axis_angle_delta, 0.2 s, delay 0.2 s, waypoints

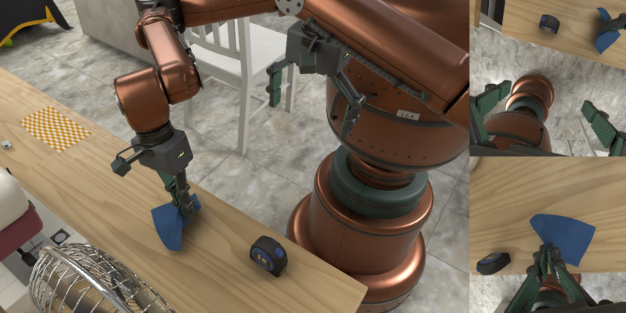R 634 -216 815, -1 25 -97, 3 -97 -25, 3. L 425 -75 984, 0 0 -100, 0 -100 0, 138. Camera 971 173 1466, -56 -43 -71, -61 80 -1

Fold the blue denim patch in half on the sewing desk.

right position: 0.2 0.8 -0.9; rotation: -0.85 -0.05 0.53 8.5; gripper: 0.0
left position: 0.0 0.0 0.0
